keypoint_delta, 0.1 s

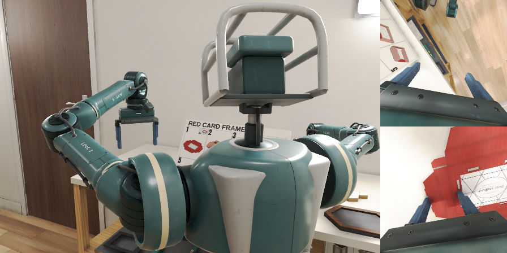R 541 474 1202, -1 100 2, -81 -2 58, 66. L -175 260 941, 0 100 0, -92 0 -39, 110. Base. Camera 1287, 0 21 98, 100 -1 0

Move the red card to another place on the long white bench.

R493513506509494494520506484 L501501503499499499499500499
